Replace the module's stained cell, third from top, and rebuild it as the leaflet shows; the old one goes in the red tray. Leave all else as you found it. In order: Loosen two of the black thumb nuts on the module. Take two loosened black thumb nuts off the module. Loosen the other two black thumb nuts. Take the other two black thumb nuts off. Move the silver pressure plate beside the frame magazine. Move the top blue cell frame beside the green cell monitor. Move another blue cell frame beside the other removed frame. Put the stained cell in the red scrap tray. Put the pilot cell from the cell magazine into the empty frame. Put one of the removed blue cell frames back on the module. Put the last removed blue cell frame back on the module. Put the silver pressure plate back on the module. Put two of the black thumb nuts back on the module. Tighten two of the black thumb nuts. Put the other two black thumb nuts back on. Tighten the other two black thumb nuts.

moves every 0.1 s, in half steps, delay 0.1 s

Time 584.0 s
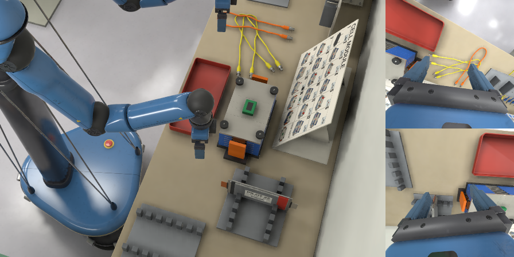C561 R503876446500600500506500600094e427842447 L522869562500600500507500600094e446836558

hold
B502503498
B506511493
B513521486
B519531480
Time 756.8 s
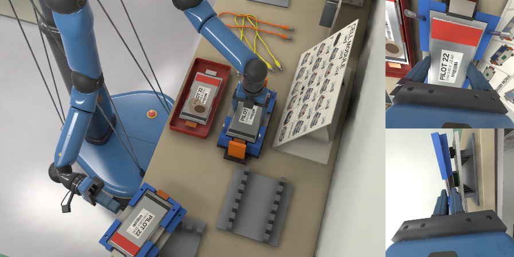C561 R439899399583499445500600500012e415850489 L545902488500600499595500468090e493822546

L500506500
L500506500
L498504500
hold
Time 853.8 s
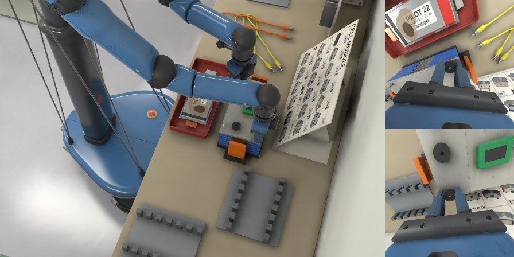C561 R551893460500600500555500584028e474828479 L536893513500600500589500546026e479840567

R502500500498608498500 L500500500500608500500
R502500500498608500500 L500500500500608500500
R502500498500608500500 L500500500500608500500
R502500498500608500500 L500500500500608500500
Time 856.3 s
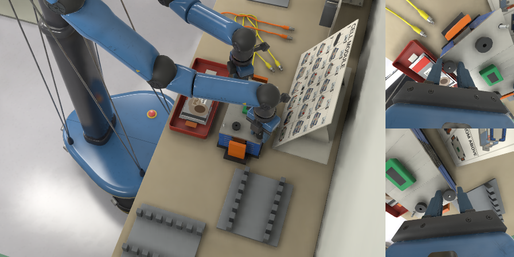C561 R551893460500600499588499452037e473829479 L537893512500600500553500415037e479840567

R500500500500392502500 L500498500500392500500
R498500500500392502500 L500500500500392500500
R500498500500394500500 L500500502500394500500
R500500500500392500500 L498500502500394500500
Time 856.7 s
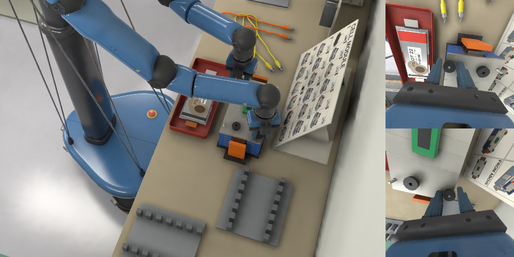C561 R551893460500600500594500533037e473829479 L537893512500600500598500482037e479840567

R500500500500392500500 L498500500500392500500
R500498500500392500500 L500500500500392500500
R498498500500392500500 L500498500500392500500
R498500500500394500500 L500498500500392500500
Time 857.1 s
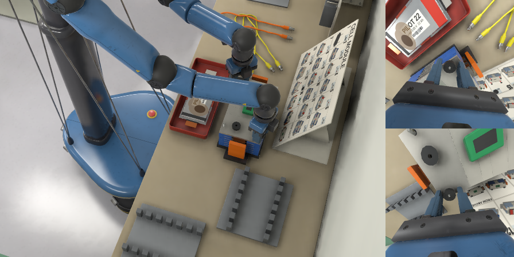C561 R551893460500600500539500592037e473829479 L537893512500600500580500560037e479840567

R500500500500394500500 L500500500500392500500
R500500500498392500500 L500500500500392500500
R500500500498392500500 L500498500500392500500
R500500500500392500500 L498498500500394500500
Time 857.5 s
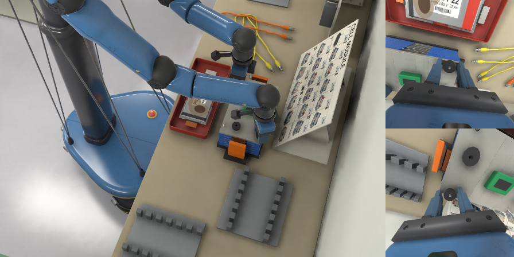C561 R551893460500600500459500591037e473829479 L537893512500600500509500600037e479840567

R500498500500392500500 L498500500500394500500
R498498500498392500500 L500500500500392500500
R498500500498392500500 L500500500500392500500
R500500500500394500500 L500500500500392498500
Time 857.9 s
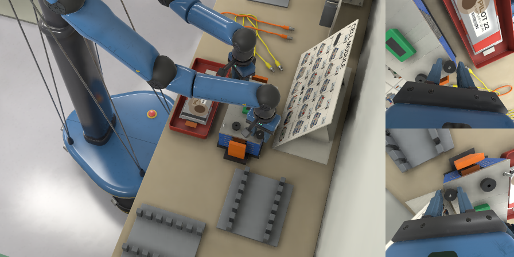C561 R551893460500600500405501531037e473829479 L537893512500600500433500574037e479840567

R500498500500392500500 L500500500500392498500
R500498500500392500500 L500498500500392500500
R500500502500392500500 L500498500500394500500
R500500500498392500500 L500500500500394500500
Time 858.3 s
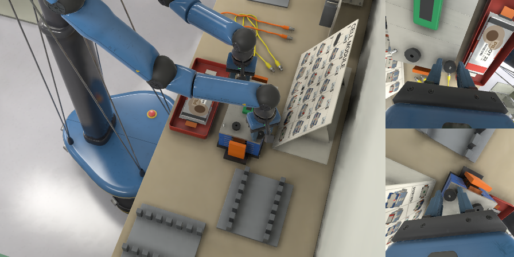C561 R551893460500600500413500451037e474829479 L537893512500600500400500501037e479840567

R500500500498400500500 L498500500500400500500
R500500500500438500500 L498498500500438500500
L500498500500478500500
R498498500500498500500 L500500500
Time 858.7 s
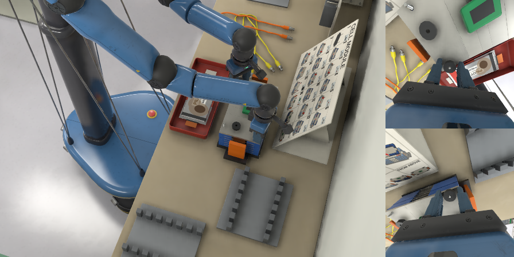C561 R551893460500600500454500411037e474829479 L537893512500600500416500446037e479840567

R498498500500500500463 L500500500500500500463
hold
R500500500
hold
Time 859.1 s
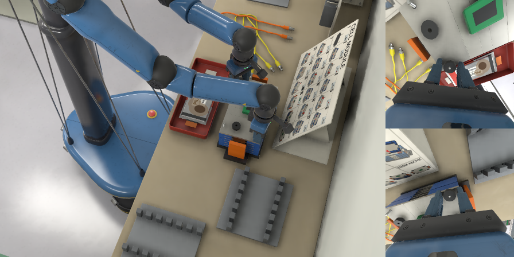C561 R551893460500600500455500411037e473829479 L537893512500600500416500445037e479840567

hold
hold
R500500500500508500500 L500500500500508500500
R500500500500546500500 L500500500500546500500
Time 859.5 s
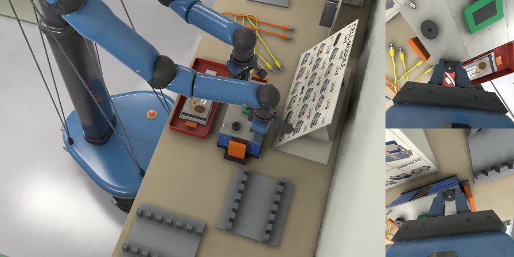C561 R551893460500600500454500411027e474829479 L537893512500600500416500446028e479840567

R500498500500586500500 L500500500500586500500
R500498500500602500500 L500500500500602500500
R500498500500604500500 L500500500500606500500
R500498500500606500500 L500500500500606500500
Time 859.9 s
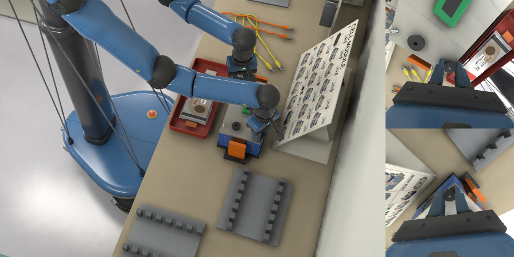C561 R551893460500600500410500456027e474829479 L537893512500600500400500507028e479840567

R500498500500606500500 L500500500498606500500
R500498502500606500500 L500500500498606500500
R500498502500606500500 L500498500500606500500
R502498502500606498500 L500498500500606500500
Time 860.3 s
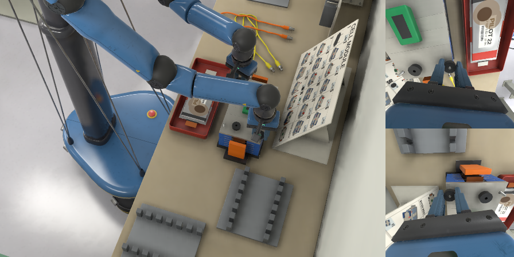C561 R551893460500600500406500535027e474829479 L536893512500600500436500577028e479840567

R502498500500608498500 L500498500500608500500
R502498500500608498500 L500498500500608500500
R502498500500606498500 L500498500500606500500
R502498500500608498500 L500498500500608500500
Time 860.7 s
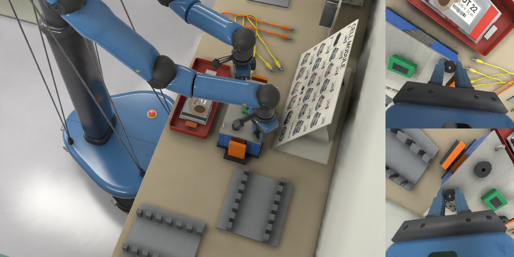C561 R551893460500600500461500592027e474829479 L536893512500600500512500599028e479840567

R502498500500608498500 L500498500500608500500
R502498500500608498500 L500498500500608500500
R502498500500608498500 L500498500500608500500
R502498500500610498500 L500500500500606500500
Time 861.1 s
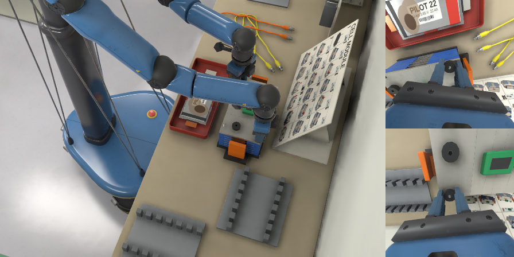C561 R551893460500600500540500592027e473829479 L537893512500600500581500559026e479841567

R502498500500610500500 L500500500500608500500
R502498500500610500500 L500500500500608500500
R502498498500610498500 L500500500500608500500
R502498500500612498500 L500498502500610500500
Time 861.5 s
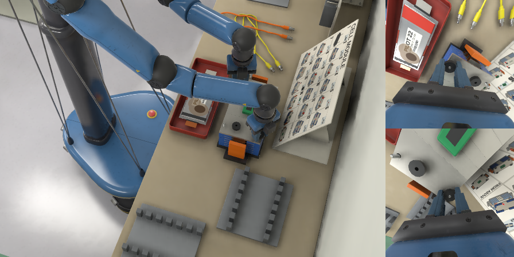C561 R551893460500600500594500535028e473829479 L537893512500600500599500483026e479840567

R500498502500612500500 L500498502500612500500
R500498502500610500500 L500498500500612500500
R500498502500608500500 L500498500500612500500
R502498500500610498500 L500498500500614500500
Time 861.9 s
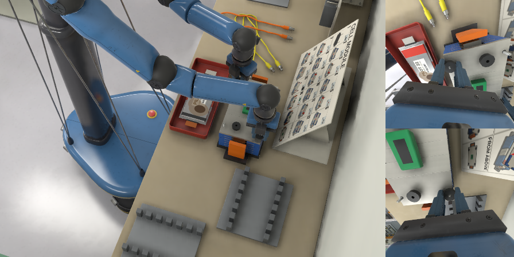C561 R551893460500600500589500455026e474828479 L536893512500600500556500417028e479840567

R502498500500604498500 L500500500500604500500
R500498500500566500500 L500500500500566500500
R500500498500524500500
hold
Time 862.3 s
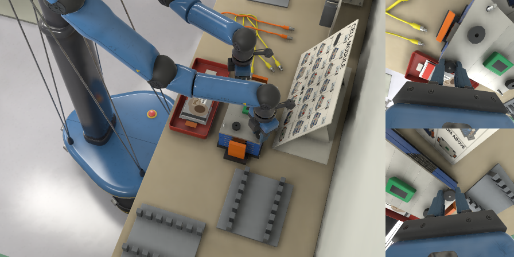C561 R551893460500600500550500413027e474828479 L537893512500600500500500400026e479840567

hold
R500500500500502500514 L498500500500502500511
R500500500500502500510
hold
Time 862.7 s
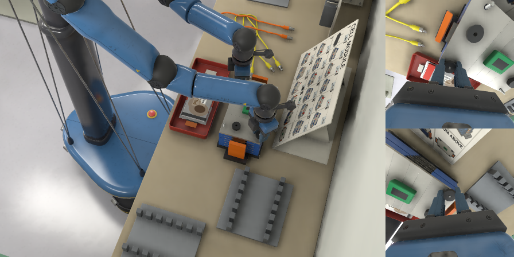C561 R551893460500600500549500413027e474828479 L537893512500600500500500400026e479840567

hold
hold
hold
hold
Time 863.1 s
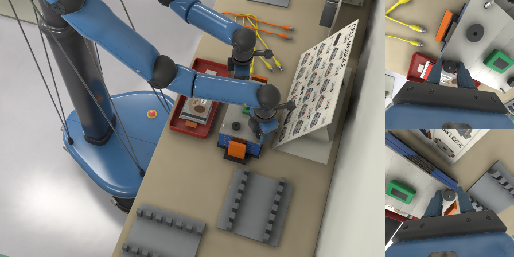C561 R551893460500600500548500412037e474828479 L536893512500600500499500400037e479840567

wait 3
R500494500 L500494500
R500490500 L500490500
R498482500 L500484500
R498478500500496500500 L500480500500498500500
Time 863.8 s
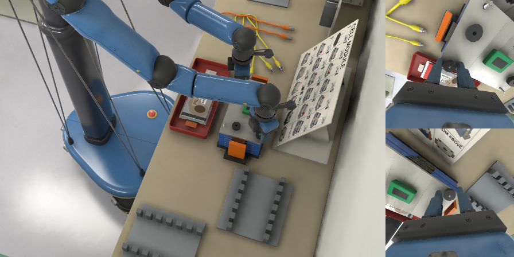C561 R551892460500600500548500413037e473829479 L537892512500600500499500400037e479840567

R494478503500482500500 L502478500500488500500
R488482505500464500500 L506480497500474500500
R481490508500436500500 L512488495500450500500
R475494511500410500500 L517494494500426500500
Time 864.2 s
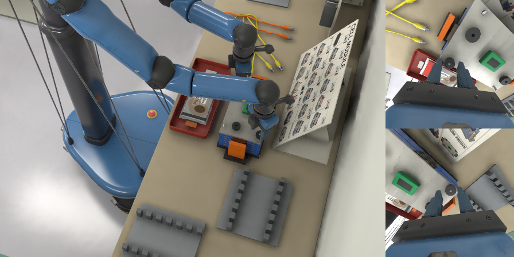C561 R549887461500600500566500425037e471831480 L538888512500600500514500401037e480839566

R469498513500398500500 L519498494500410500500
R469500513500394500500 L521498492500402500500
R469500513500392502500 L521500490500400500500
R469500515500392502500 L523500489500400500500
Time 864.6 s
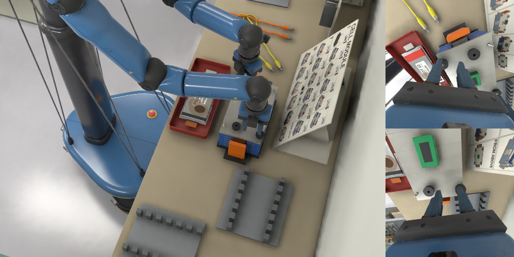C561 R543887464500600500600500493037e464836482 L542887510500600500575500434037e484837564

R469500515500392500500 L523498491500400500500
R469500513500392500500 L523498491500400500500
R469500513498396500500 L521498492500400500500
R471500513498404500500 L521500492500398500500
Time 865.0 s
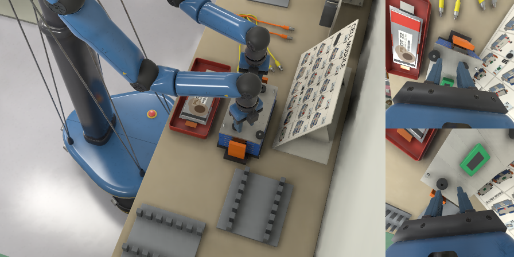C561 R536887467501600500572500569037e457840484 L547887508500600500600500504037e488834561

R479500508500428502500 L523500491500400500500
R486500503500454502500 L523498489502400500500
R494500503500478500500 L521498490500404500500
L519500492500414498500
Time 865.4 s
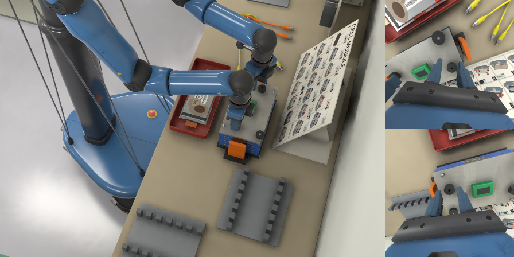C561 R532887468500600500532500595037e454841485 L552887506500600500568500573037e493830558

R500500500 L513500495500436500500
L508498497500460500500
L504498500500482500500
hold
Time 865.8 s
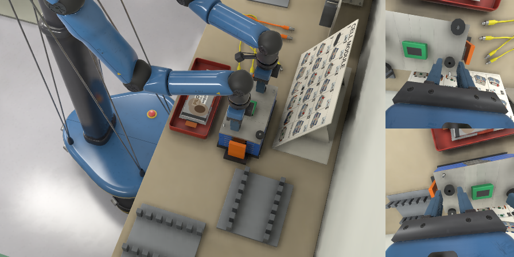C561 R532887468501600500531500595037e454841485 L555887505500600500532500595037e495828557

hold
L498500500500500500500
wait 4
R500502500 L500502500
R500506500 L500506500
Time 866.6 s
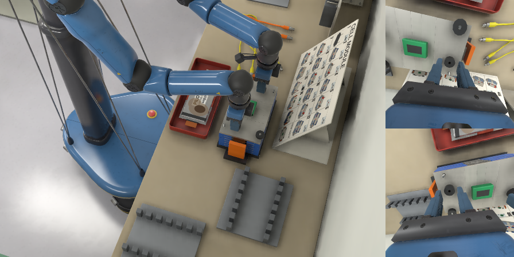C561 R532887468501600500532500595037e454841485 L555887505500600500532500595037e494828557

R498512500500500502500 L500512500
R498518500 L500516500
R500518500 L500518500500500498500
R500518500 L500518500
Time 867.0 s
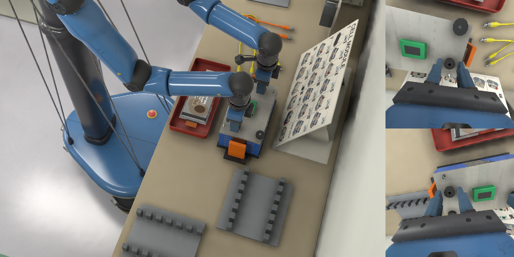C561 R532890468500600500532500595037e454841485 L555890505500600500532500595037e494828557

R500514500 L500514500
R500508500 L500506500
L500502500
hold
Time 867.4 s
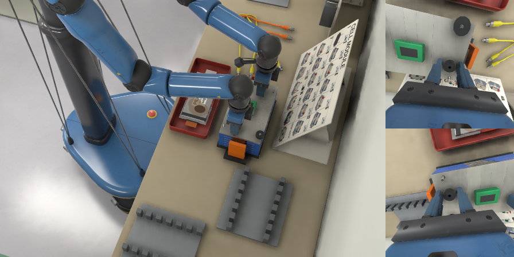C561 R532893468500600500532500595037e454841485 L555893505500600500532500595037e494828556

hold
R498500500500500500463 L500500500500500500463
hold
hold
hold
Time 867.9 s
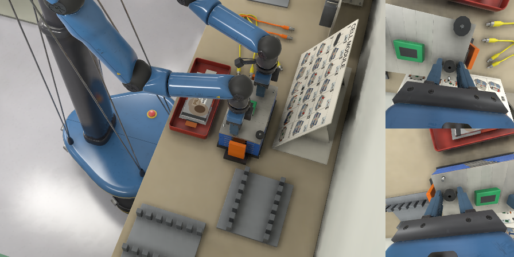C561 R532893468500600500532500595037e454841485 L555893505500600500532500595037e495828556

hold
hold
R500498500
hold
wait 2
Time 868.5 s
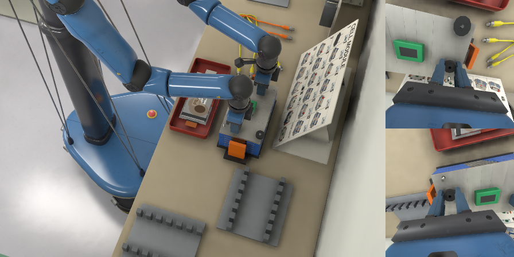C561 R532893468500600500532500595028e454841485 L555893505500600500532500595026e495828556

R500496500 L498496500
R500490500 L498490500
R500484500 L500484500
R500480500500498500500 L500480500500498500500
R498478500500484500500 L502478500500484500500
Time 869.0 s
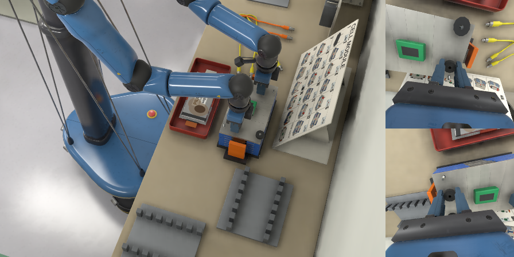C561 R532891468500600500531500595028e455841485 L555891505500600500531500595026e494828557

R494482501500466500500 L504482500500466500500
R492490501500438500500 L508488499500440500500
R490496501500414500500 L512496499500418500500
R488498503500402500500 L514498497500406500500
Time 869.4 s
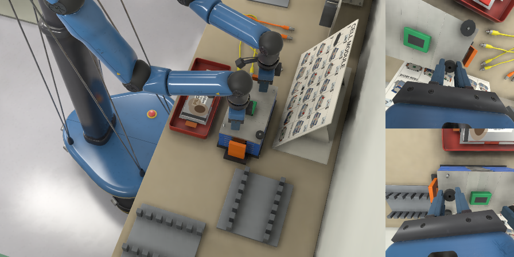C561 R531887468500600500496500600028e453842485 L557888505500600500497500600026e496827556

R488500503500398500500 L514500497500400500500
R488500501500396500500 L514500498498398500500
R488500501500396502500 L514498498498398498500
R488500501500396500500 L514500498500398498500
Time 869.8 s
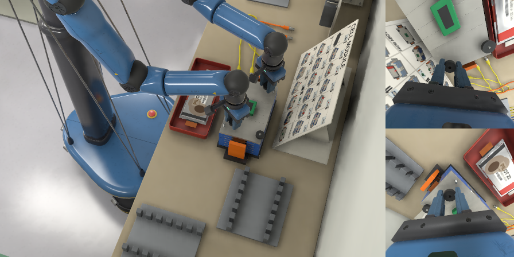C561 R528887469500600500426500567028e451843485 L560888504500600500428500570026e498824555

R488500503500396500500 L514500497500398500500
R486500502500396500500 L514498497500398500500
R486500502500396500500 L512500497500398500500
R488500501500396500500 L512500499500402500500
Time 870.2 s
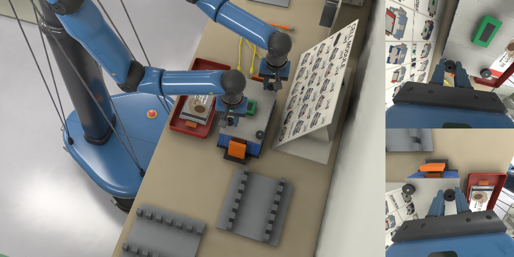C561 R525888469500600500400500494028e448844486 L563888503500600500400500498026e501821553

R490498503500398500500 L512498499500412500500
R488500503500400500500 L510498497500434498500
R488500501500408500500 L506498499500458498500
R492498501500432500500 L500500500500480500500
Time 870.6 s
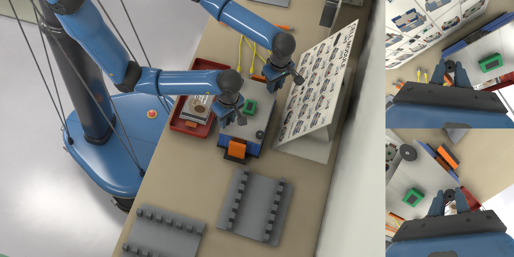C561 R523888470500600500433500426028e446845486 L565888503500600500418500443026e503818552

R496498500500456500500
R498500500500478500500
L500500500500500500500
hold
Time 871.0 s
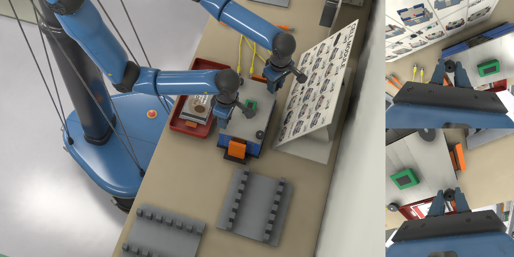C561 R522888470500600500457500410028e446845486 L565888503500600500421500439026e503818552

hold
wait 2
R500500500
R500504500 L500504500
R500506500 L500506502
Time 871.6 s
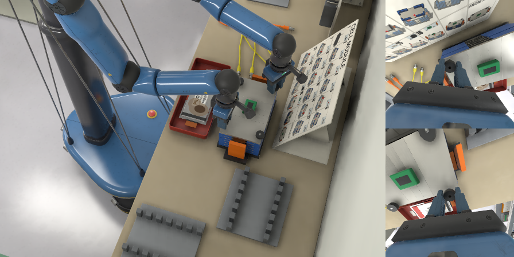C561 R522888470500600500456500410028e446845486 L565888503500600500421500439026e503818552

R500508500 L500508502
R500510500 L500508500
R500510502 L500508500
R500510500 L500510500
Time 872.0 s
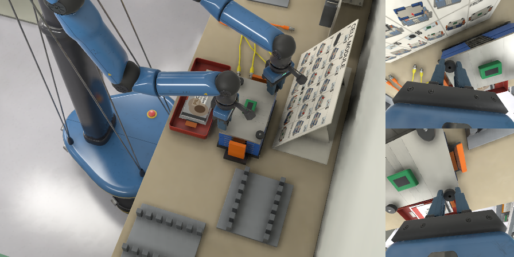C561 R522890470500600500456500410028e446845486 L565890503500600500421500439026e504818552

R500508500 L500510500
R498508500 L500508500
R498506500 L500506500
R500504500
